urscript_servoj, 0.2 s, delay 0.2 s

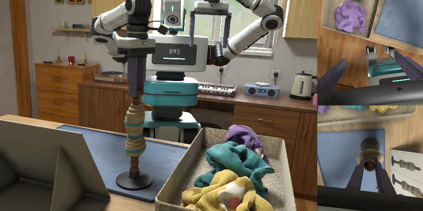R joints 110 15 -95 45 -77 104 158, 597 -173 316, 0 0 -100, 79 -61 0, 29. L joints 129 31 -71 103 -44 115 -91, 281 120 455, 0 0 -100, 0 -100 0, 128. Torso joints 392. Base. Camera 1515 -181 514, -96 8 -25, 8 100 4
servoj([1.9174, 0.2638, -1.6562, 0.7803, -1.3367, 1.8122, 2.7572]) # right
rq_move(198) # right
servoj([2.2456, 0.5445, -1.2385, 1.8017, -0.7719, 2.0070, -1.5934]) # left
rq_move(0) # left
set_torso([0.392])
set_base([0.000, 0.000, 0.0000])

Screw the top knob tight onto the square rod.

rq_move(166) # right
